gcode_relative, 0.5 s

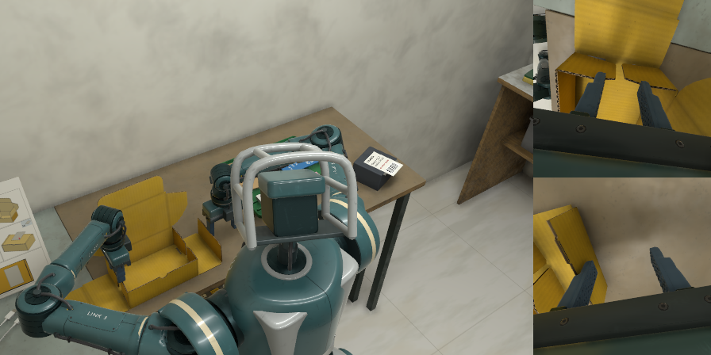R 442 -177 57, 0 0 -100, -13 -99 0, 69. L 488 153 81, 4 -1 -100, 99 -14 4, 42. Base. Camera -440 546 1274, 53 -53 -66, -68 -73 5

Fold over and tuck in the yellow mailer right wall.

T1 G91 G1 X-0.9 Y-2.2 Z5.4 A0.0 B0.0 C0.0 S69.6
T2 G91 G1 X0.0 Y0.0 Z0.0 A0.0 B0.0 C0.0 S44.6
